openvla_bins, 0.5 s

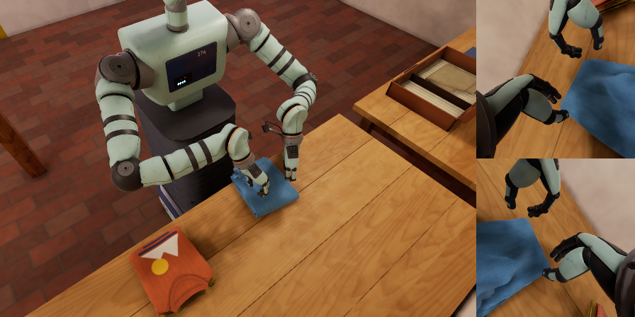R 57 92 980, -7 57 82, 78 55 -31, 24, tips 13 21 105, 18 58 105, 4 58 105. L 160 46 1018, -1 54 84, -13 -84 53, 24, tips 13 -21 104, 18 -58 105, 4 -57 105. Base. Camera 1713, 0 -62 -78

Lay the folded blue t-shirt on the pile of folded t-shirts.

139 151 128 128 127 129 120 128 123 128 128 134 128 128 134 128 140 152 126 130 128 128 121 128 134 128 128 122 128 128 122 128 128 128 128
